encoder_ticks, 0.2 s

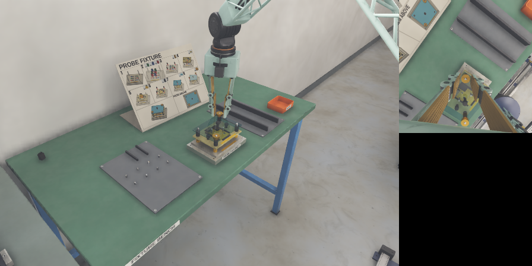R joints 17 49 81 0 50 -135, 898 -261 120, 0 0 -100, -88 -47 0, 35. Torso joints 155. Base. Camera 277 534 710, 55 -60 -57, -73 -68 1
2239,2603,2974,2048,2615,513,35,155,0,0,2048

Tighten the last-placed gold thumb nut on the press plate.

2239,2603,2975,2048,2615,393,10,155,0,0,2048
